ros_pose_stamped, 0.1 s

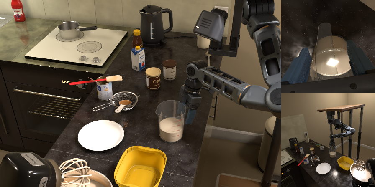R 527 193 945, 16 13 -98, -63 78 0, 66. Camera 326 1401 1921, 26 -78 -57, -96 -29 -3
pose: {position: {x: 0.5275, y: 0.1926, z: 0.9450}, orientation: {x: -0.331, y: 0.938, z: 0.035, w: 0.098}}
gripper: {position: 0.0662}

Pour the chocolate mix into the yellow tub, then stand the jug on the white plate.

pose: {position: {x: 0.5276, y: 0.1929, z: 0.9450}, orientation: {x: -0.331, y: 0.938, z: 0.036, w: 0.099}}
gripper: {position: 0.0262}
